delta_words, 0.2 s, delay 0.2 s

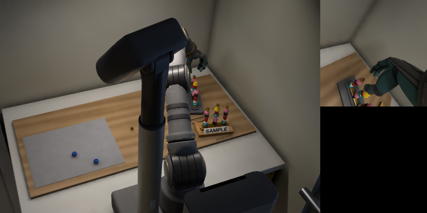R 186 992 1334, -1 100 -1, 87 1 49, 31, tips 12 18 104, 20 62 105, 5 62 105. Base. Camera 1160, 3 67 74, 100 -5 0

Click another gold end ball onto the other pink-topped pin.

R left 14 up 18 near 95 ccw 5 open 2t500498501i500500500m500500500 B500500500
